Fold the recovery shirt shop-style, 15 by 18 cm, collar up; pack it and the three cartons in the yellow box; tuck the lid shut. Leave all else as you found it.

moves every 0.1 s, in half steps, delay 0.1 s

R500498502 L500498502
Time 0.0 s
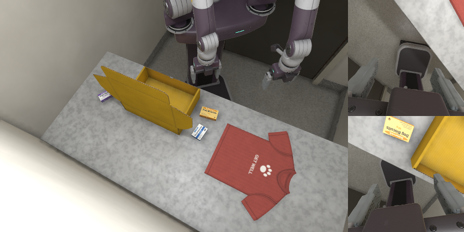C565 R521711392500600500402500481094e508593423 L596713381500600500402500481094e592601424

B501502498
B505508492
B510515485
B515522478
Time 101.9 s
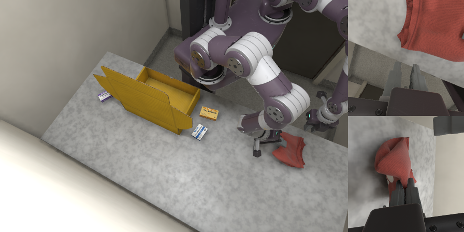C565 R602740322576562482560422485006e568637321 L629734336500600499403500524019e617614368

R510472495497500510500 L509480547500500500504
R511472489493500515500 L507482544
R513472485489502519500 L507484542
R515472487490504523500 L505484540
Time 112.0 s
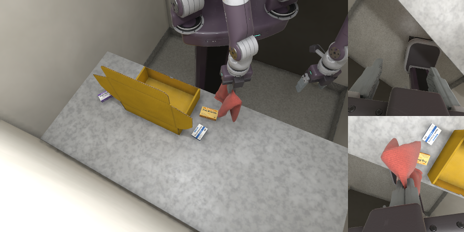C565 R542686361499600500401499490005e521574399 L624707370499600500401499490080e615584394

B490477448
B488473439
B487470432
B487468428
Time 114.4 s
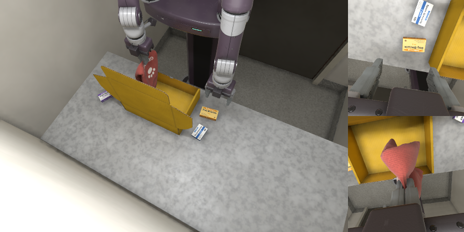C565 R459686400500600500411500545005e463574443 L533707363499600500411499545080e539584387

hold
hold
hold
hold
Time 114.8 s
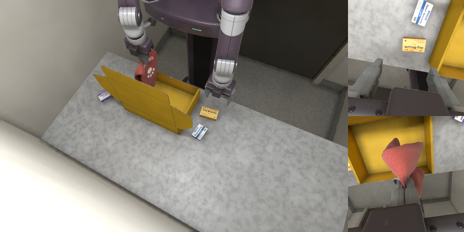C565 R459686400500600500411500545005e463574443 L533707363499600500411499545080e539584387

hold
hold
hold
hold
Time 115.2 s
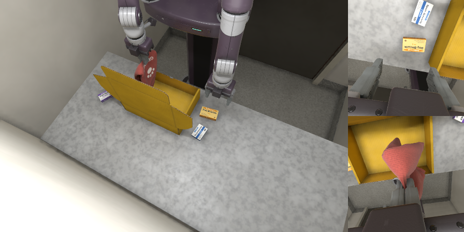C565 R459686400500600500411500545005e463574443 L533707363499600500411499545080e539584387

hold
hold
hold
hold
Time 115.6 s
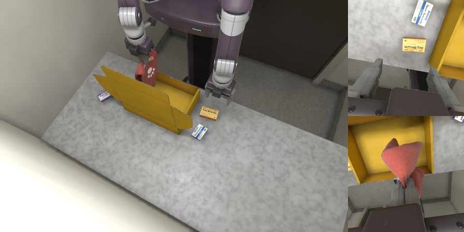C565 R459686400500600500411500545005e463574443 L533707363499600500411499545080e539584387

hold
hold
hold
hold
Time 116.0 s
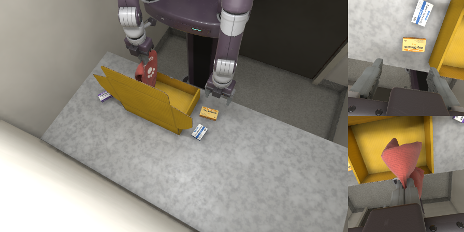C565 R459686400500600500411500545005e463574443 L533707363499600500411499545080e539584387

hold
hold
hold
hold
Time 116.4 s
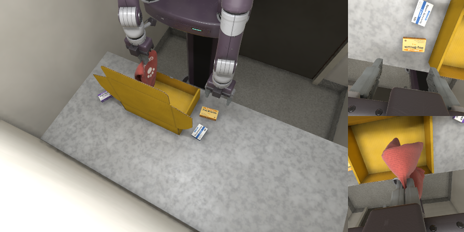C565 R459686400500600500411500545005e463574443 L533707363499600500411499545080e539584387

hold
R502498500 L502498502
R506498496498500498500 L508498501
R509498491498500496500 L514498499
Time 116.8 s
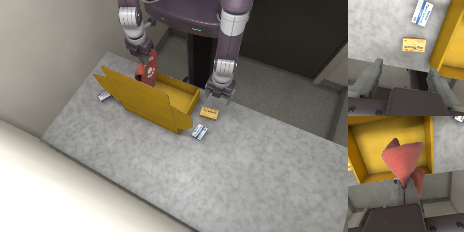C565 R459686399500600500411500545005e463574443 L533707363499600500411499545080e539584387

R513500485498500494500 L522498496
R519500479495498492500 L528496494500498500500
R522498472495498490500 L534496494
R528498466495498488500 L541496491
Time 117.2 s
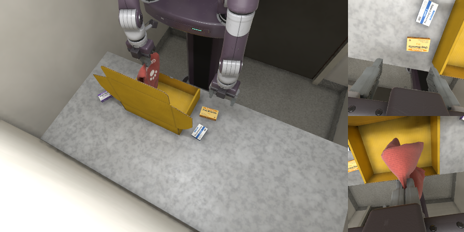C565 R462686396504600498411504545005e463575441 L538706362499600500411499545080e542584386

R533498462493498488500 L547496491498498498500
R539498461491498487500 L549498490
R543498463491498485500 L549500488500498498500
R544500467493498484500 L545498491500496498500
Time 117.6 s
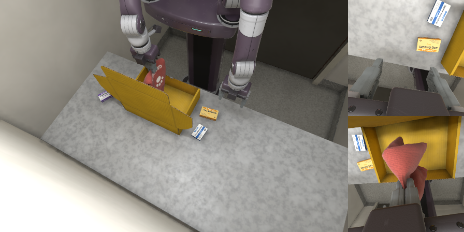C565 R469686387512599494411514543005e464577437 L548706359499600500410500544080e549584386

R548500470493498484500 L542498493
R552500476493498486500 L540498493
R555500478493500486500 L536496493
R557500478493500488500 L534496494
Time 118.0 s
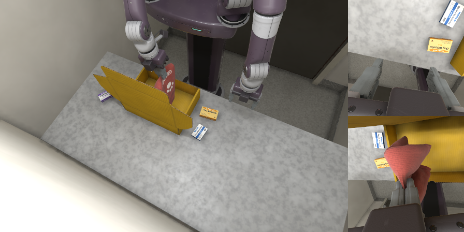C565 R480686380522597490412525541005e467580433 L557706357500600500409500542080e555585385

R558500476493500488500 L533498492
R558502474493500488500 L531500492
R558504474495500488500 L530498494
R554502476495500488500 L524496496
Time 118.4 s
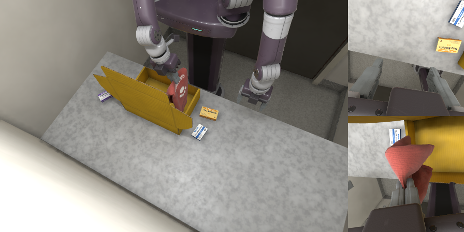C565 R493687374530594486414533539005e471583430 L565706354500600500409500542080e560586384

R551502478493500488500 L520498499
R547506481493500488500 L514498501
R543512485495502488500 L508496501
R537524485495500490500
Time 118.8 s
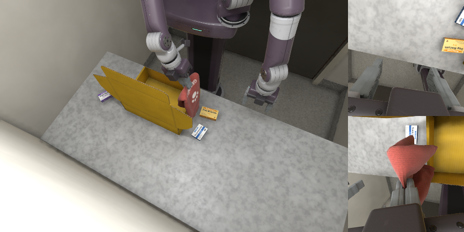C565 R504689368537591483417541538005e475587427 L570706353500600500409500542080e563586384

R533538488496500494500
R520546493498500496500
R508546499498500496500
R500542502 L498498504
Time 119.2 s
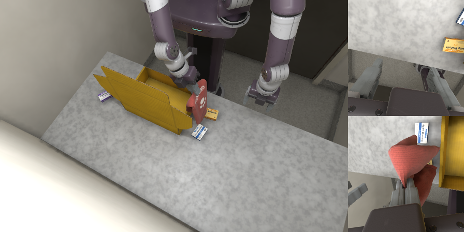C565 R512697365541589481419546537005e478594422 L570706353500600500409500542080e563586384

R496536504
R494528506
R496520506
R496512504
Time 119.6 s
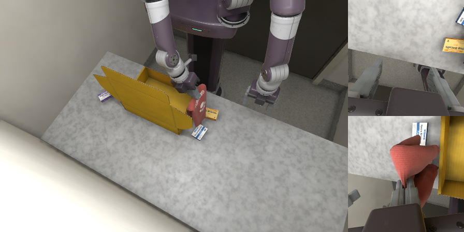C565 R511705365542588480420547537005e478599419 L570706353500600500409500542080e563586384

R496506504
hold
R498500504
hold
